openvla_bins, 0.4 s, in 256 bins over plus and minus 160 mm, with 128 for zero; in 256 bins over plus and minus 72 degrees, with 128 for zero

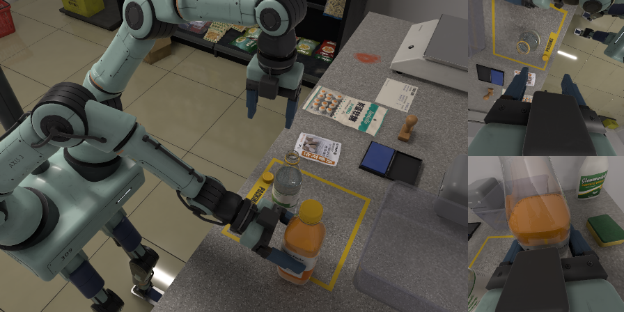R 140 187 756, 88 48 -1, -38 69 -62, 77. L 75 -83 765, 0 67 75, -93 -28 25, 69. Camera 793, 0 -67 -75

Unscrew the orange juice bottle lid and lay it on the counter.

75 112 143 129 128 129 186 107 177 90 128 174 180 188
